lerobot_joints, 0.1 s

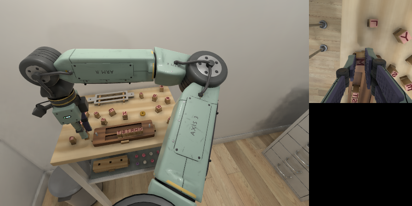R joints 39 109 -73 122 -65 93 -11, 561 170 79, 0 0 -100, 99 13 0, 15. Torso joints 582. Base. Camera 237 -16 477, 72 -14 -68, -19 -98 0
{"j1.pos": 39.1, "j2.pos": 109.1, "j3.pos": -72.9, "j4.pos": 122.2, "j5.pos": -64.9, "j6.pos": 93.4, "j7.pos": -10.5, "grip.pos": 13, "t1.pos": 582.2, "forward.pos": 0.0, "left.pos": 0.0, "turn_left.pos": 0.0}

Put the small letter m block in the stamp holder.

{"j1.pos": 45.7, "j2.pos": 108.1, "j3.pos": -71.0, "j4.pos": 124.3, "j5.pos": -64.5, "j6.pos": 94.6, "j7.pos": -12.0, "grip.pos": 10, "t1.pos": 582.1, "forward.pos": 0.0, "left.pos": -0.2, "turn_left.pos": 0.0}
